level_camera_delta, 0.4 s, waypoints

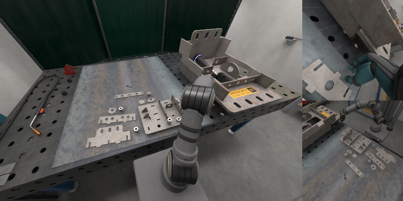R 362 553 471, -25 96 -16, 92 28 28, 19, tips 13 24 104, 17 56 105, 4 56 105. Base. Camera 628, 0 73 69, 100 0 0

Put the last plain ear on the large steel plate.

R405479438515501474501t500499500i500499500m500499500 B500500500
